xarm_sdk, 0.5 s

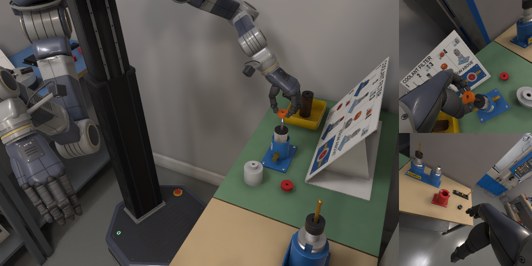R 442 -392 330, 0 0 -100, 100 0 0, 96, tips 15 -12 123, 21 106 124, 4 106 125, -13 107 122, -28 104 102. L 466 287 196, 0 0 -100, -93 -36 0, 26, tips 15 -25 124, 24 -65 125, 6 -66 126, -10 -43 56, -22 -42 51. Base. Camera 992 -455 838, -62 47 -63, 65 75 -7
right.set_servo_cartesian([442.3, -392.1, 329.9, -179.9, -0.1, 90.0])
right.set_gripper_position(850)
right.move_thumb(15.0, -11.9, 123.1)
right.move_index(21.1, 105.6, 124.2)
right.move_middle(4.0, 106.2, 125.3)
right.move_ring(-12.5, 106.7, 121.6)
right.move_little(-28.1, 104.4, 102.2)
left.set_servo_cartesian([466.1, 286.9, 195.6, 179.9, 0.0, -68.8])
left.set_gripper_position(227)
left.move_thumb(15.2, -24.6, 124.1)
left.move_index(24.2, -64.7, 125.3)
left.move_middle(5.9, -65.8, 125.8)
left.move_ring(-9.8, -42.8, 55.9)
left.move_little(-22.0, -41.7, 50.8)
base.move(0.0, 0.0, 0.0)

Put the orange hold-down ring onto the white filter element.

right.set_servo_cartesian([442.7, -392.4, 329.6, -179.9, -0.2, 90.0])
left.set_servo_cartesian([468.1, 287.4, 191.6, 179.9, 0.0, -68.8])
left.set_gripper_position(98)
left.move_thumb(16.3, -41.5, 119.8)
left.move_index(22.9, -56.9, 123.2)
left.move_middle(5.6, -56.4, 122.4)
left.move_ring(-9.9, -42.6, 55.8)
left.move_little(-21.6, -41.8, 50.7)
base.move(0.0, -0.1, 0.0)
